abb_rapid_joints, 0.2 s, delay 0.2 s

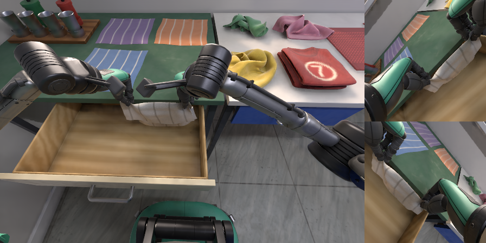R joints 67 26 -61 123 29 -97 56, 476 13 809, 1 0 -100, 96 27 1, 0, tips 14 38 125, 18 50 125, 4 49 126, -13 47 122, -28 49 110. L joints 38 58 -24 136 46 -82 37, 477 186 812, 1 0 -100, -97 25 -1, 0, tips 15 -41 125, 23 -51 126, 4 -51 125, -13 -47 122, -27 -49 109. Torso joints 134. Base. Camera 198 3 1152, 52 3 -85, 4 -100 -1
T_ROB_R: MoveAbsJ [66.7,25.7,-60.6,123.1,29.5,-97.0,56.4], vmax, fine, tool0;
T_ROB_R: g_MoveTo 0.0;
T_ROB_R: Set_thumb [14.0,37.6,125.0];
T_ROB_R: Set_index [18.0,50.1,125.3];
T_ROB_R: Set_middle [3.7,48.9,126.5];
T_ROB_R: Set_ring [-12.7,46.8,121.9];
T_ROB_R: Set_little [-27.7,48.8,109.6];
T_ROB_L: MoveAbsJ [38.4,58.1,-24.3,135.6,46.2,-81.8,37.4], vmax, fine, tool0;
T_ROB_L: g_MoveTo 0.0;
T_ROB_L: Set_thumb [15.2,-40.9,125.1];
T_ROB_L: Set_index [22.7,-51.1,125.9];
T_ROB_L: Set_middle [4.5,-50.6,125.4];
T_ROB_L: Set_ring [-12.7,-47.2,121.8];
T_ROB_L: Set_little [-27.1,-48.8,109.2];
Set_torso [133.9];
Set_base [0.0,0.0,0.0];

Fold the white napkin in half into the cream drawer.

T_ROB_R: MoveAbsJ [65.0,26.5,-61.8,123.0,27.5,-95.0,56.7], vmax, fine, tool0;
T_ROB_R: Set_thumb [18.0,63.7,114.2];
T_ROB_R: Set_index [19.1,36.0,119.5];
T_ROB_R: Set_middle [4.9,40.9,122.4];
T_ROB_R: Set_ring [-12.7,46.7,121.9];
T_ROB_R: Set_little [-27.6,49.3,109.5];
T_ROB_L: MoveAbsJ [35.7,58.6,-25.0,135.4,43.8,-79.1,37.6], vmax, fine, tool0;
T_ROB_L: g_MoveTo 0.5;
T_ROB_L: Set_thumb [18.2,-66.7,113.7];
T_ROB_L: Set_index [19.7,-36.7,120.1];
T_ROB_L: Set_middle [4.9,-44.3,122.5];
T_ROB_L: Set_little [-27.5,-49.6,109.2];
Set_base [0.1,0.1,0.0];
